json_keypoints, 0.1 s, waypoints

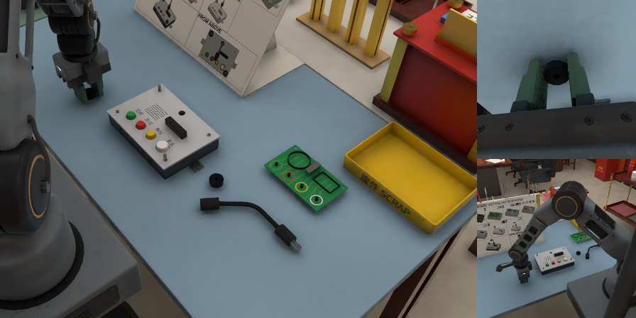R 346 354 15, 0 0 -100, 100 1 0, 26. Base. Camera 10 -482 787, 45 48 -75, 76 -65 4
{"arm": {"points": [345.5, 353.6, 135.5, 322.9, 353.9, 15.4, 369.3, 354.2, 15.6]}, "base": [0.0, 0.0, 0.000]}

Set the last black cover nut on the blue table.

{"arm": {"points": [345.6, 354.0, 133.9, 315.8, 353.9, 13.8, 376.2, 354.4, 14.0]}, "base": [0.2, 0.0, 0.000]}
